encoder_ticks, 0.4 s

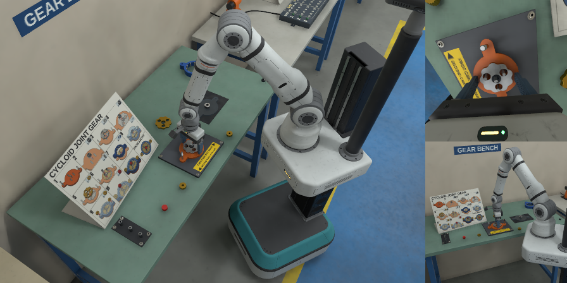R joints 30 37 125 0 18 -54, 428 -209 35, 0 0 -100, 42 -91 0, 82. Torso joints 580. Base. Camera 728 656 1199, -26 -57 -78, -91 42 0
2385,2468,3467,2046,2258,1432,82,580,0,0,2048

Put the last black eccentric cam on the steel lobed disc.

2438,2350,3509,2046,2332,1391,82,580,0,0,2048
